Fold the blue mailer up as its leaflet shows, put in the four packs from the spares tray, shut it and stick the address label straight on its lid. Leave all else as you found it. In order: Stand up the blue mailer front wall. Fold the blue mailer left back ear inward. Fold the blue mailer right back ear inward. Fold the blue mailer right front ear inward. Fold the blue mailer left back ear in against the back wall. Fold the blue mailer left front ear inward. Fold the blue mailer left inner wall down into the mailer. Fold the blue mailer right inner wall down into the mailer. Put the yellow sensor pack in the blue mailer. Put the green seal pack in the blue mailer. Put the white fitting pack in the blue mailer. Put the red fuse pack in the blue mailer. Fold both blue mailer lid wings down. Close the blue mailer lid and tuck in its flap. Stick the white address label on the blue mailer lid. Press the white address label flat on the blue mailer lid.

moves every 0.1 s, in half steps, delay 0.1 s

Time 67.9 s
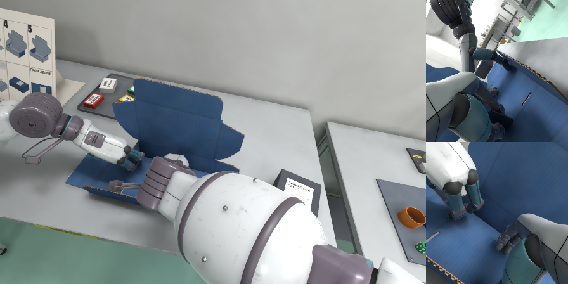C548 R488644330500600500513500599069t518514653i530603654m506604654e560545228 L456641350535587534409523535000t521454652i536438653m506435654e309610308

R484512476500516500500 L500512496496518501500
R485512478501516502500 L500510496496518501500t508477491
R484512481501516502500 L502510495497516503500
R486512482500514500500 L503508497496514501500
R488512485500512500500 L503508497496512501500i492518490
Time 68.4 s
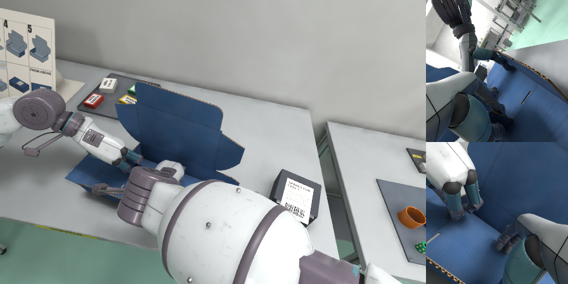C548 R485644325499600501528500596069t518514653i530604654m506604654e560547228 L456641348539588528415522548000t521454652i537438653m506435654e311610309

R489512489500508500500 L503508497496510501500
R493512492500506500500 Lt509477492
hold
L501508502
R499512498
R499512498500498500500t503498500 Lt511478492i498519490
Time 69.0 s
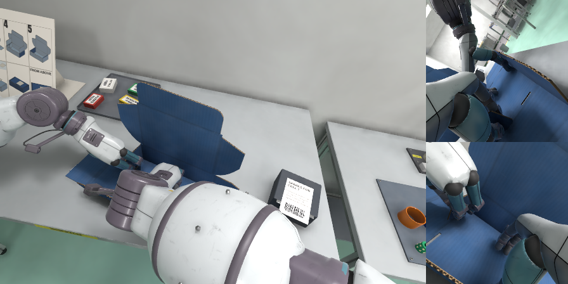C548 R484644323500600500532500595069t518515653i530604654m506604654e560547229 L456641348540588526417522551000t520453652i531437653m506435654e312610309

R501508502500492500500
R501502508500484500500t503499500i500499500m500499500
R502492510500480500500m500499500e507494486
R504478509500476500500t501501500i500498500m500499500
R505464507500476500500 Lt512478492i497520490
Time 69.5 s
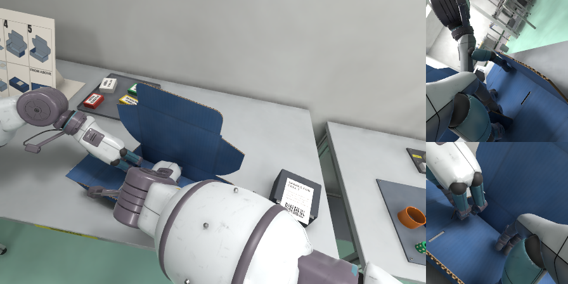C548 R484642325500600500518500598069t521513653i530603654m506603654e561545227 L456641348540588526417522551000t520453652i532437653m506435654e312610309

R505454502502476499500t500498500i500501500m500501500
R508432499504484500500i500502500
R510412494504490500500t500498500e514454458
R511408489507494502500t500497500i500503500m500503500 Li500519490e502500506
R511420485507496502500t500499500i500501500m500501500
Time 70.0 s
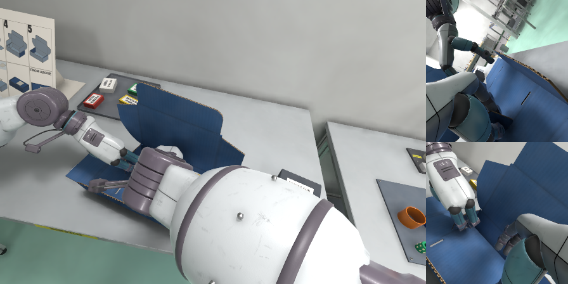C548 R486626324501600503505497600071t521512653i530604654m506604654e563536221 L456642347540588526417522552000t520453652i529437653m506435654e312610309

R518432480511494500500t500496500i500504500m500504500
R524454467513492499500t500499500i500501500m500501500 Li503517492
R532462455515492500500t500496500i500504500m500504500
R538466444516492502500t500499500i500501500m500501500e536518395 Li500518491
R547472434516492502500t500496500i500504500m500504500 Li495520489
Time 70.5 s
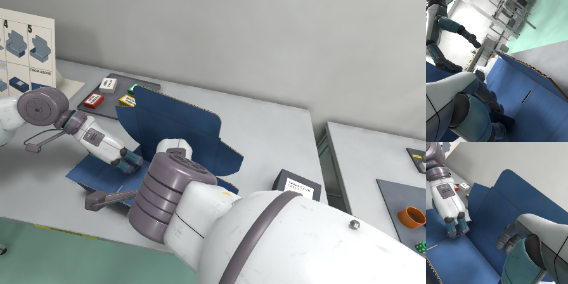C548 R491611317500599515499485599079t521508653i530608654m506608654e569531204 L457641348540588526417522552000t524454652i535438653m506435654e312610310

R553476427515492500500t500499500i500501500m500501500 Li493521488
R554484425513492501500t500496500i500504500m500504500
R554488425512492502500t500499500i500501500m500501500e514534361 Li499519490
R550494426509494501500t500496500i500504500m500504500
R545496435509496501500t500495500i500505500m500505500
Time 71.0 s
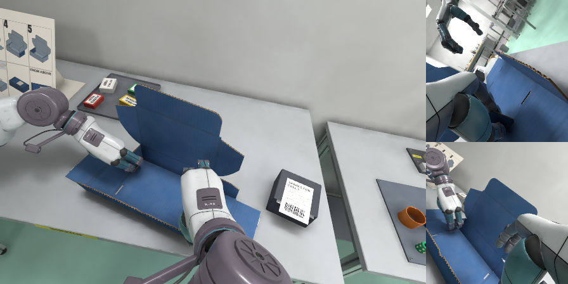C548 R505606298497596528492472596086t521505653i530611654m505611654e576538170 L457642348540588525417522552000t522454652i529437653m506435654e312609310

R528498461
R510502487 Li501518491
hold
hold
Li503517492
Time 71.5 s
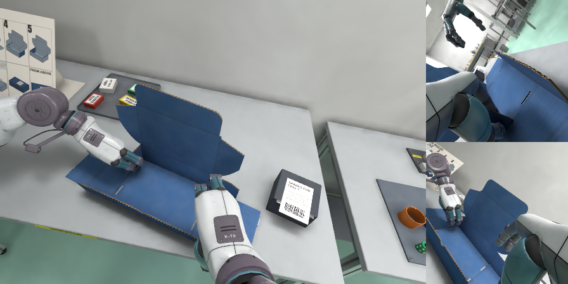C548 R509606291497595531491469595095t521500653i530616655m505616654e576542154 L456641348539588525417522552000t522454652i526437652m506435654e312609310

hold
R503502501500498500500
R503502501
R503502501500500500500 Lt509478492i501518491
hold
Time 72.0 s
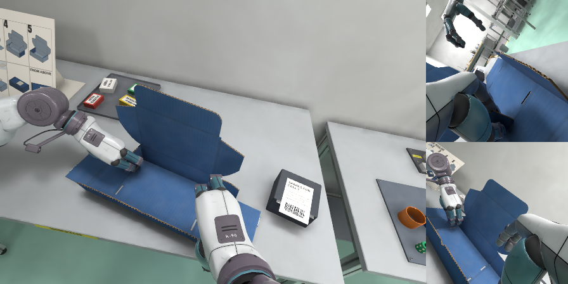C548 R510606291497595531490469595095t521500653i530616655m505616654e576542154 L457641348539588525417522552000t523454652i528437653m506435654e312609310

Lt508478492i499519490
Li496520490
R500500500
hold
R504498500
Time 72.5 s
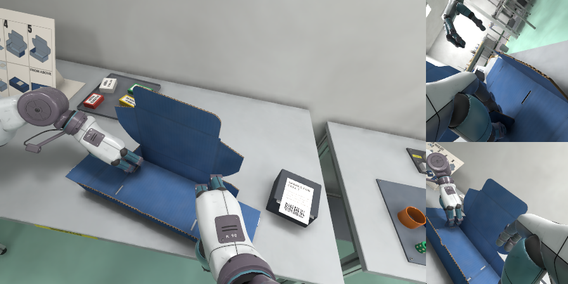C548 R510606291497595531490469595095t521500653i530616655m505616654e576542154 L457641348539588526417522552000t524454652i530437653m506435654e312609310

R508498503500502500500
R510498503503502501500
R512498504503502501500
R516496502503504501500e498496490
R519494503503504503500
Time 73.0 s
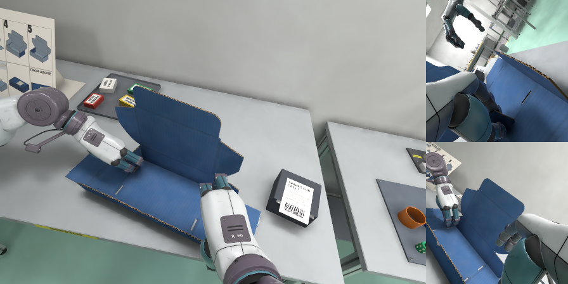C548 R512605292497595532492468594095t521500653i530616655m505616654e576542153 L457641348539588526417522552000t523454652i530437653m506435654e312609310

R521492505505504502500e497494486
R524492506505504502500
R526490505505506502500e497490486
R527492504503506503500 Lt506478492i499519490
R529488503505506502500e495492483
